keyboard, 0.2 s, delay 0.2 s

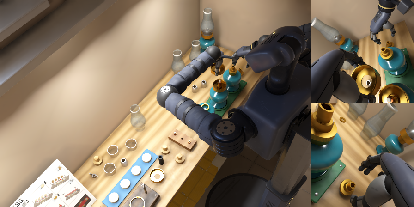R 344 1389 1294, 0 100 0, -88 0 48, 56, tips 15 11 124, 24 82 125, 6 82 125, -10 40 66, -21 39 59. L 188 1232 1137, 0 100 -1, -28 -1 -96, 65, tips 15 -5 124, 24 -85 125, 7 -86 125, -10 -43 56, -22 -41 51. Base. Camera 1479, -9 79 60, 99 11 0

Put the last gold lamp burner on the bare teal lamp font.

L> d30 f7 w19 x15
